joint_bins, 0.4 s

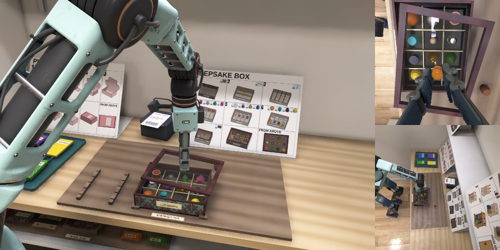R joints 46 37 42 99 -30 56 -109, 518 -133 130, 0 -1 -100, 89 45 0, 19. Torso joints 355. Base. Camera -121 -385 626, 82 31 -48, 36 -93 2

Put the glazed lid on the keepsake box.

131 124 136 143 125 121 111 18 128 128 128 128
